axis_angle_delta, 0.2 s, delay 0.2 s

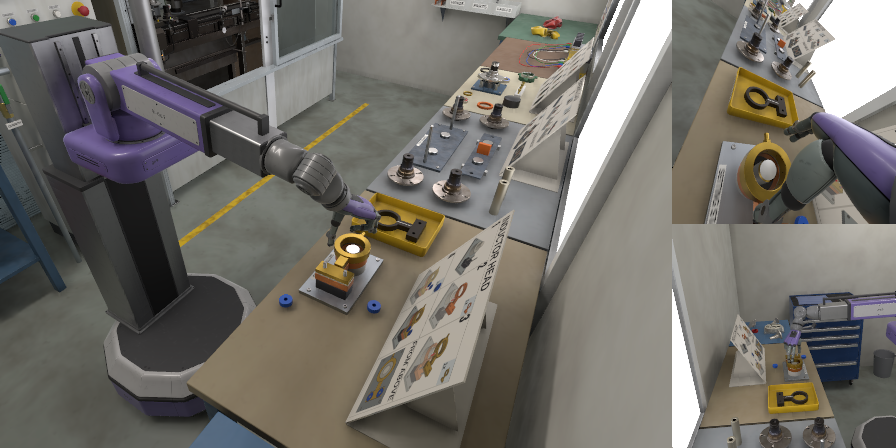R 694 53 977, 0 -1 -100, 49 87 0, 93, tips 15 -10 122, 24 104 119, 6 104 123, -9 31 78, -18 32 70. Camera 1012 -617 1594, -37 69 -62, 86 50 4

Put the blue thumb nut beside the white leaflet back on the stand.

position: 4.7 -3.5 0.7; rotation: -0.02 -0.18 0.98 11.6; gripper: 7.8; thumb: 0.0 1.2 0.0; index: 0.0 -1.1 0.4; middle: 0.0 -1.1 0.0; ring: 0.0 0.0 -0.1; little: 0.0 0.0 0.1
